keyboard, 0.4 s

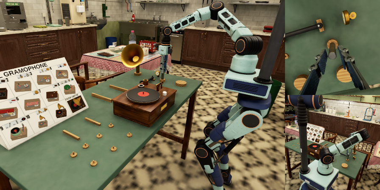R 170 433 1392, 0 100 0, 53 0 85, 34. Base. Camera 530, 1 42 91, 100 -3 0

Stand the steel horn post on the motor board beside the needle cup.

> a2 w1 x8
